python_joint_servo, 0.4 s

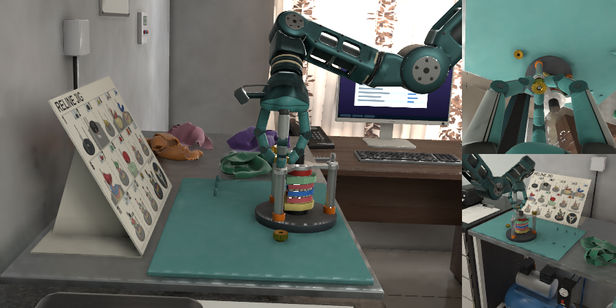R joints 0 33 78 41 -103 106, 559 69 150, 0 0 -100, -7 -100 0, 21, tips 0 -18 152, 17 10 152, -17 10 152. Torso joints 844. Base. Camera 636 1129 400, 2 -97 -23, -100 -3 3
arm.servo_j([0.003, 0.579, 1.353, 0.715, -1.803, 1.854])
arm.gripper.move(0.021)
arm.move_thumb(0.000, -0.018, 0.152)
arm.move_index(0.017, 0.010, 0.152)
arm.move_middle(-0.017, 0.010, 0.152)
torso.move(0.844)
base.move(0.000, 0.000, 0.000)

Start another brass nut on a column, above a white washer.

arm.servo_j([-0.037, 0.449, 1.580, 0.472, -1.503, 2.451])
arm.gripper.move(0.006)
arm.move_thumb(0.000, -0.004, 0.145)
arm.move_index(0.000, 0.001, 0.143)
arm.move_middle(0.002, -0.002, 0.141)
